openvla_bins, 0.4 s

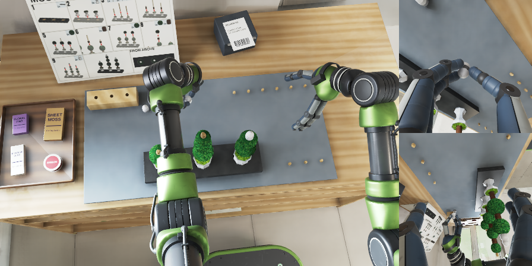R 257 -86 956, -50 34 80, 11 94 -33, 126, tips 0 -74 145, 12 73 146, -12 73 147. L -34 -108 1056, 0 32 95, 71 -66 22, 10, tips 0 13 144, 12 -11 146, -12 -15 146. Camera 1082, -1 -33 -94

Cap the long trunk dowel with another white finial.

128 128 128 128 128 128 254 128 128 128 128 128 128 128 128 128 133 129 57 127 124 119 0 128 128 128 128 128 128 128 128 128
